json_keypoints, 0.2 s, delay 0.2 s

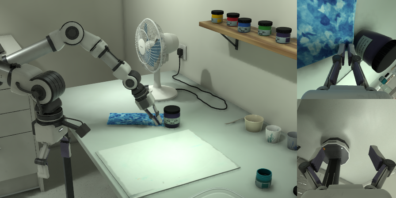R 680 -247 239, 0 0 -100, 0 -100 0, 96. L 694 547 20, 49 12 -86, 84 20 51, 6. Camera 1233 -1062 806, -32 87 -37, 94 33 -2
{"right": {"points": [680.3, -247.1, 359.0, 680.1, -189.3, 238.9, 680.1, -305.3, 239.0]}, "left": {"points": [634.7, 532.6, 123.6, 704.5, 549.6, 26.6, 682.7, 544.3, 13.4]}}

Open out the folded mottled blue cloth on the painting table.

{"right": {"points": [679.9, -247.4, 359.1, 679.8, -189.4, 239.1, 679.8, -305.4, 239.1]}, "left": {"points": [636.9, 533.1, 118.2, 707.6, 550.2, 21.7, 684.0, 544.5, 7.5]}}
